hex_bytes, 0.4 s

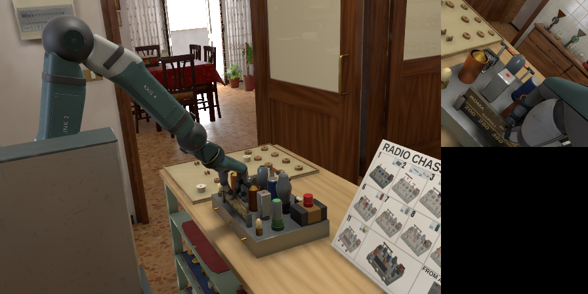R -1 493 1040, 0 100 6, 89 -2 46, 0, tips 14 40 125, 20 55 125, 4 54 125. Base. Camera 1422, -3 32 95, 100 8 0

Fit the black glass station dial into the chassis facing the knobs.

8008118197FC80A7F9FEB800800800800800800800800800800800800
